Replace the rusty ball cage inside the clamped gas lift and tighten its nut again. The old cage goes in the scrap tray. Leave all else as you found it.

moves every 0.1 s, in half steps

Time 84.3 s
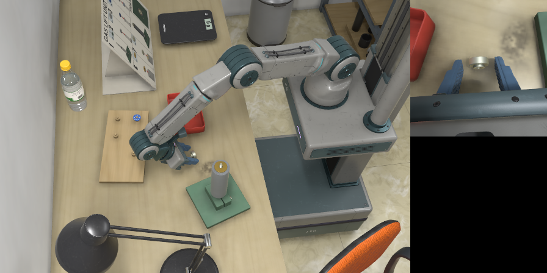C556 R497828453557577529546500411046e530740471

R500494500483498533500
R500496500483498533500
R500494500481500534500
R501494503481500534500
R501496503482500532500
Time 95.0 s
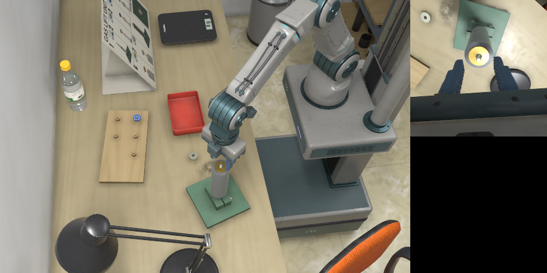C556 R517775415500600500572500431043e572691479

R500536500
R500530500
R500522500
R500510500
hold
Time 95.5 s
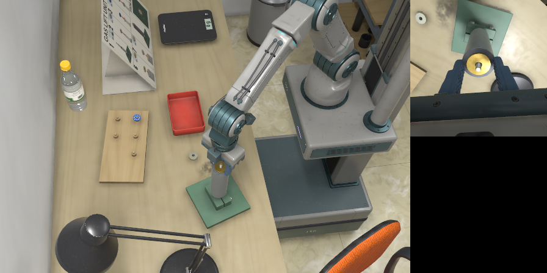C556 R517781415500600500572500431043e571692478

hold
R500504500500500500460
R500504500500500500460
R499504502500500500466
hold
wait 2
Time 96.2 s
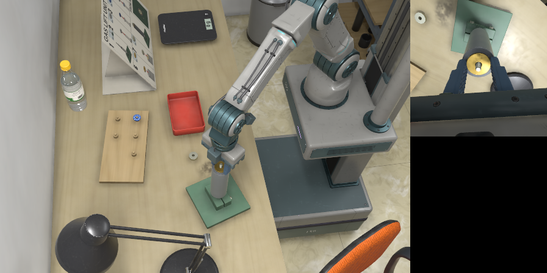C556 R517781414500600500572500431034e571692479

R501484503
R501464503
R500452500
R500460500
R500478500
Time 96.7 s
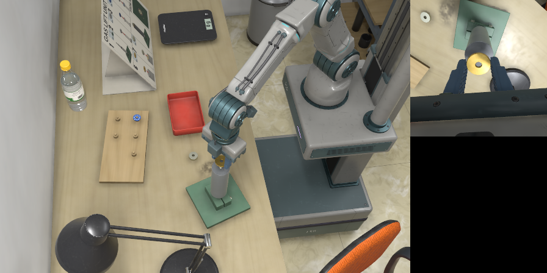C556 R517773415500600500572500431034e573691480

R500490500
hold
hold
R504492514496500505500
R507486530490500512500
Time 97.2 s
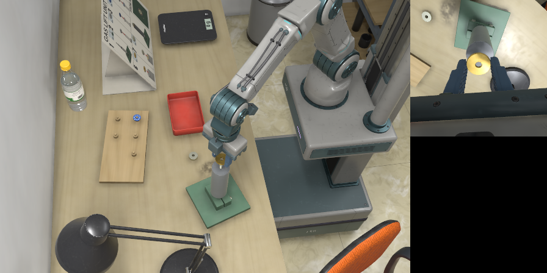C556 R518771416497600498572500431034e574690481

R516486555482502517500
R521496574479502521500
R525512586478504522500
R527528586481506521500
R525548581486508517500
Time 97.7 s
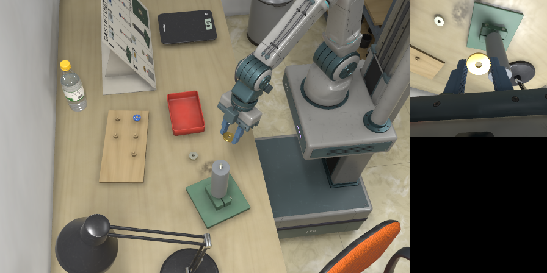C556 R523774436478596481569501428034e594680499

R521564572490510512500
R519580559496510505500
R516588549501510498500
R515596540507508490500
R514600534514508481500
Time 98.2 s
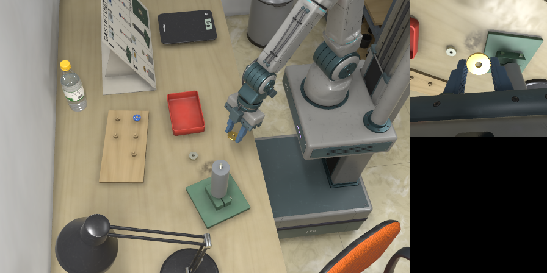C556 R528797450477596483562501422034e594680501

R513600525519508474500
R510598520519508472500
R510598516519506474500
R509596511515504480500
R505584506509502486500
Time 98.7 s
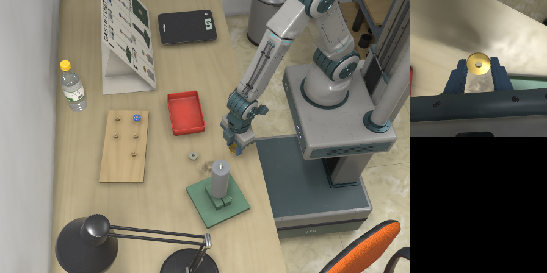C556 R531823454499600499558500419034e571689487

R501566503
R502544501
R502528501500500500500
R500514500
hold
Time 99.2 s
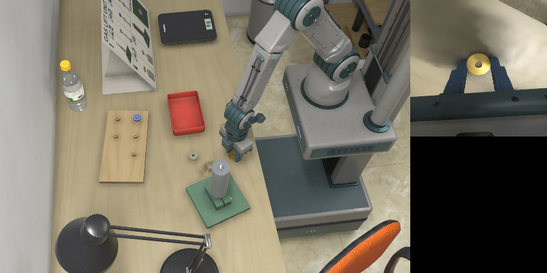C556 R531832455500600500558500419034e563695482

hold
R500504500500500500514
R500504500500500500507
hold
R498502499
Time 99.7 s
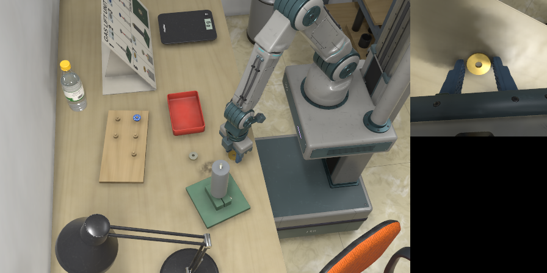C556 R531832455500600499558499418041e562696482

hold
hold
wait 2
R500480500499500502500
R498458499497500503534
R499436497490500512500
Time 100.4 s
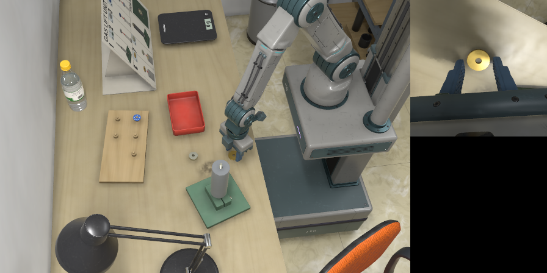C556 R530828454499600499558500419046e566693484

R495422494485498522500
R492410491481496528500
R491402489481494528500
R490400484485494522500
R491398481488492519500
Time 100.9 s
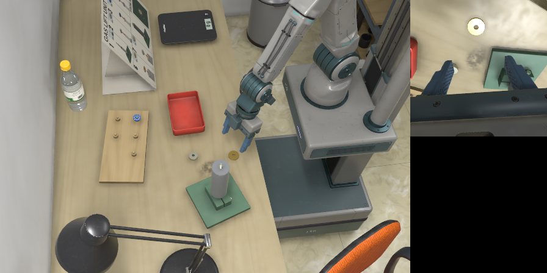C556 R529804452478596483561500421075e588681498

R491400474494490513500
R489402467498490508500
R487408454496490505500
R486416443497490503500
R484430430497490503500
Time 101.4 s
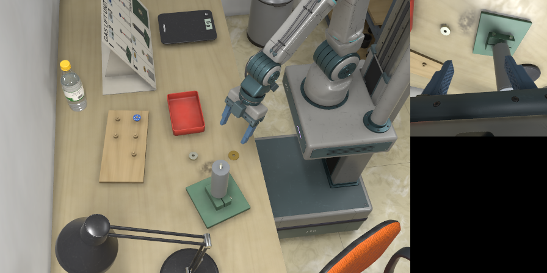C556 R526778442472593476568502427075e601678504

R480446416494492505500
R478470409492494504500
R481490414493494502500
R487506435
R491514462
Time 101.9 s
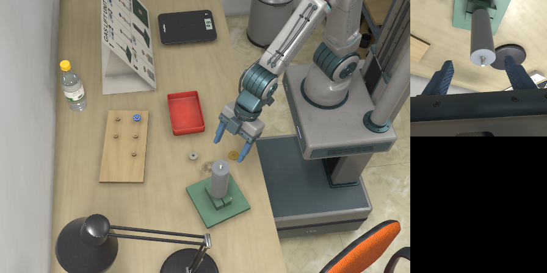C556 R522772420472591471572500431075e592680497

R497512484498500499500
hold
hold
hold
R494522494
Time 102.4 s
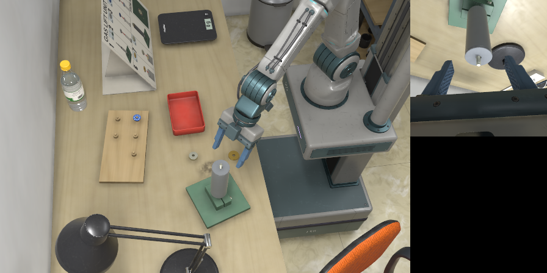C556 R521773418472591470572499431075e590681496

R487544488
R481566481
R479574479
R483564480
R490544486
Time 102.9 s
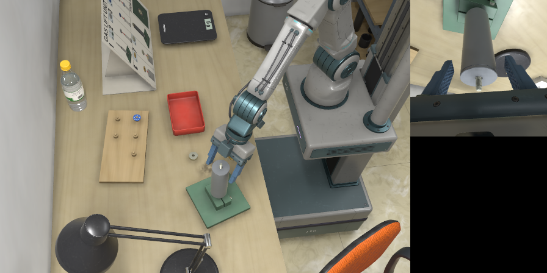C556 R517789414472591470572499431075e580686488

R495520494
hold
hold
R499498502500500500460
R500500500500500500460
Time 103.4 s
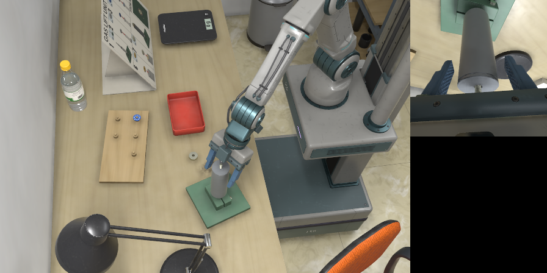C556 R516791413472591470572500431066e578687486

R500500500500500500460
R502500501500500500490
R502500501500500500490
R500500500500500500490
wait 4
R500484500
R500466500
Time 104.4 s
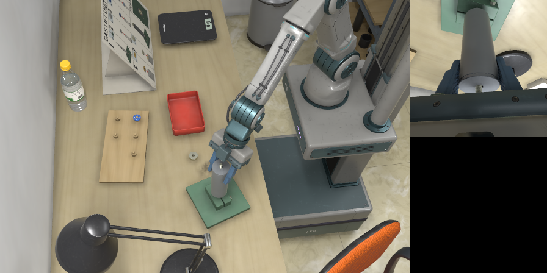C556 R516790413472591471572499431049e579686487

R500442500
R500428500
R499414502
R499408502
R499406502
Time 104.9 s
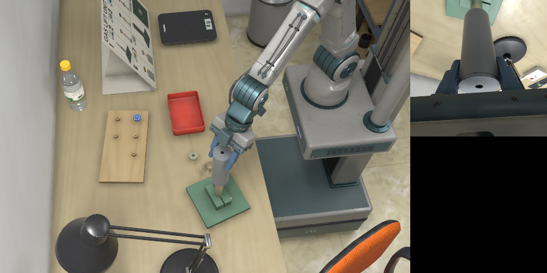C556 R516769413473591470572499431049e585683492

R500410500
R500412500
R500418500
R499436502
R497456501
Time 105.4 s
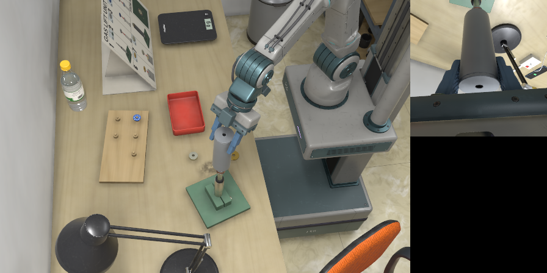C556 R516750413473591470572499431049e590681496

R498478499
hold
R502498501
hold
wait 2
R511488485
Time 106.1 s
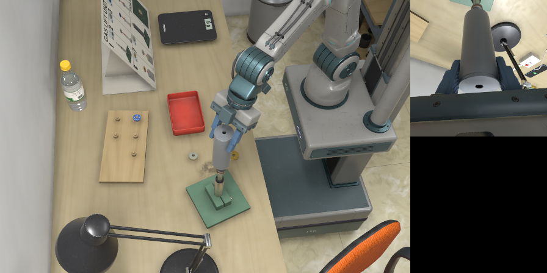C556 R516748413472591470572499431049e591681496

R523480465
R540486439499496502500
R552500420499494502500
R557520413500490500500
R556538415500486500500
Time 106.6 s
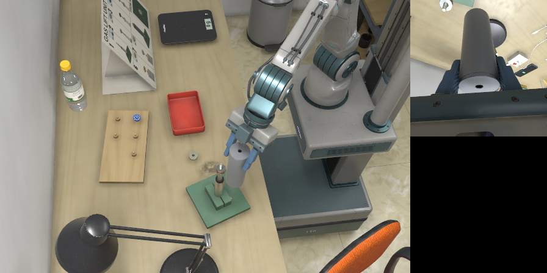C556 R527748397473591469575500434049e589683490

R548562427498484499500
R543578438498484499500
R534590452500484500500
R529598463500484500500
R520604475500484500500
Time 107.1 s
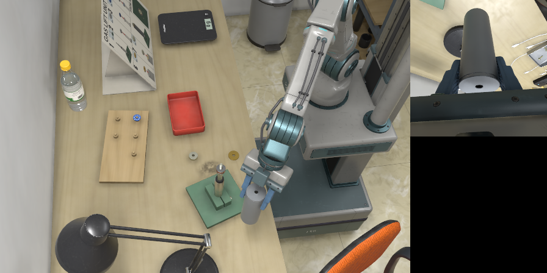C556 R537770381478591465584500445049e583687479

R516606484500486500500
R509606490500490500500
R506604494501492498500
R503592499
R501576503500498500500
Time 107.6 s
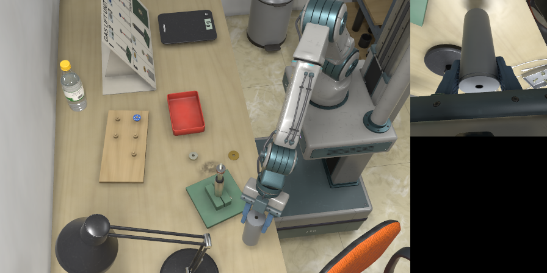C556 R539798378481591464588499453049e576695468

R501552503
R501532503
R499514502
hold
hold
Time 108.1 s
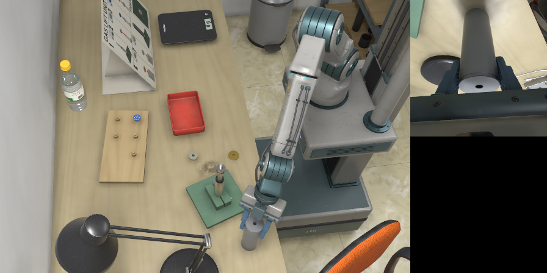C556 R539806378481591463588499453049e574698465

R499500502500500500526
hold
hold
hold
hold
hold
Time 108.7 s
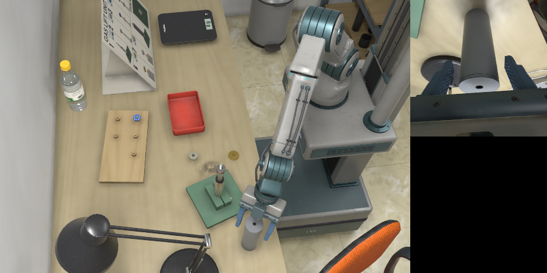C556 R539806378481591463588499453075e574698465

R500478500
R500452500
R499424504503502499500
R498408508505502497464
R491400516505506497500
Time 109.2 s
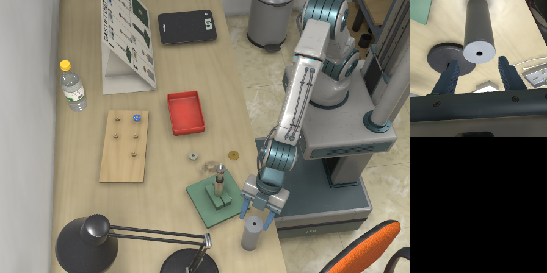C556 R539789379482592465588500452042e577693471

R480402529504512495500
R468414549504516495500
R457428564504518495500
R451450575509520490500
R450470579517520486500
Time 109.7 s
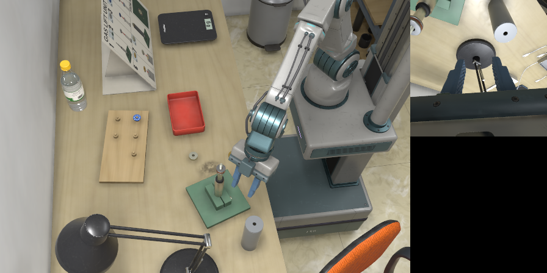C556 R529770394483595473579497439039e581687482

R456486574524516483500
R464492568529512482500
R465500564529510480500
R466506563525508481500
R471512552517506485500
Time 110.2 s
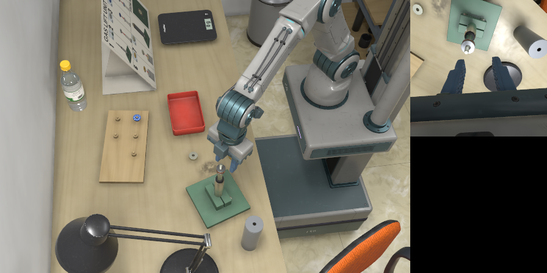C556 R519769412498600497573499431039e574690482

R480514536509504492500
R491512516
hold
hold
hold
R500516500
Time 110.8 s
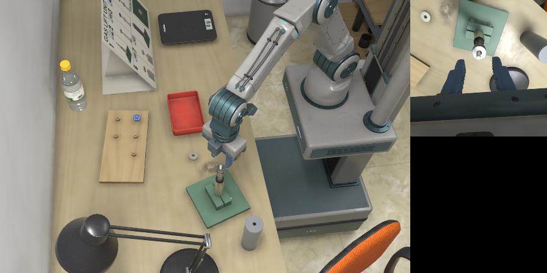C556 R518771415500600499572499431039e571691482

R500534500
R501544498
R501542498
R502534501
R500522500
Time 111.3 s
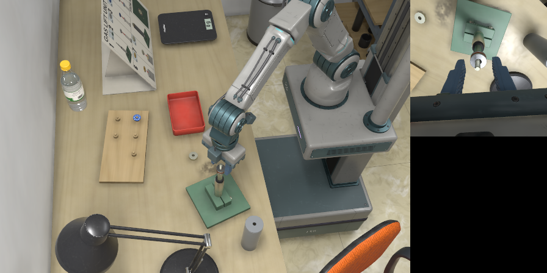C556 R518781414500600499572499430039e569692480

R500512500
R500504500
hold
R500498500500498500461
hold
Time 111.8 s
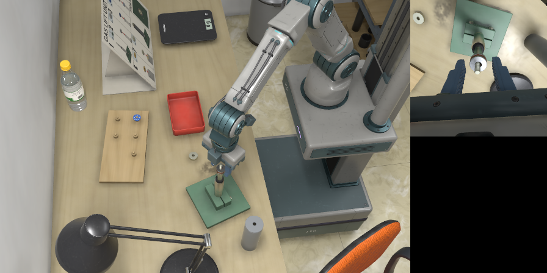C556 R518783414500600499572499431027e569693480

hold
hold
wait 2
R502486501
R502472501
R500458500
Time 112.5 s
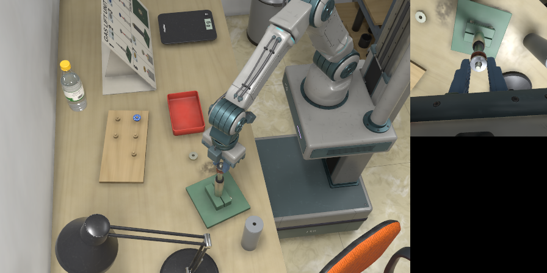C556 R518779415500600499572500431024e569692481

R500454500
R500460500
R500474500
R500486500
hold
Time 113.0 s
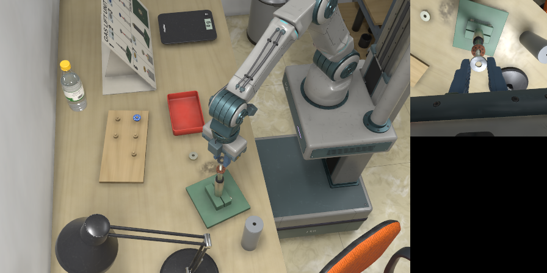C556 R518771414500600499573499431024e571691482

hold
hold
R497492516496502505500
R494484534490502512500
R490486560482502517500
R488496578478504522500
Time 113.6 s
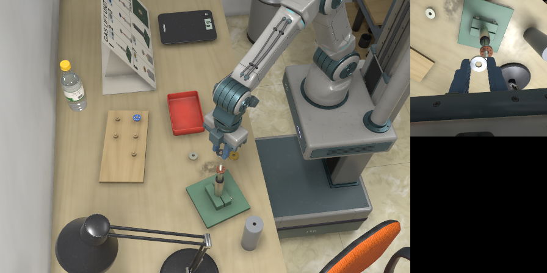C556 R516769421492599492572500430024e577686489

R488512593480508525500
R486524596482512524500
R488544591485514520500
R489562582491516516500
R492578571496516507500
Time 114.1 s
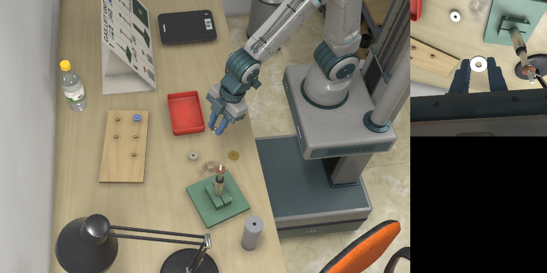C556 R513778445471594480563503423024e592680502

R494588559501516498500
R500596548506516487500
R503598537512514476500
R504598526513514471500
R506598521516512469500
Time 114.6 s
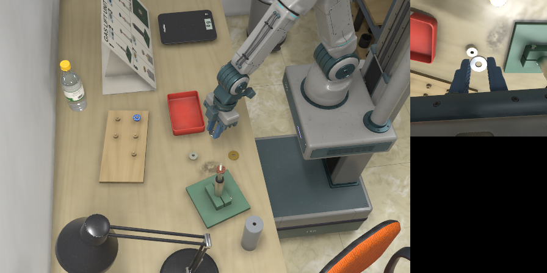C556 R512803457482598489552500415024e577685497

R507600517515508471500
R507600513514506475500
R504588508509504484500
R501570503
R503548499
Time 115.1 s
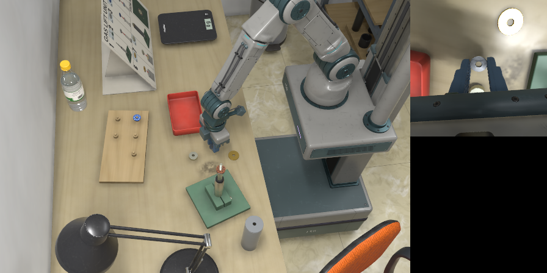C556 R514827459500600500548500412024e557697488

R502532501500500500515
R500514500
hold
hold
hold
hold
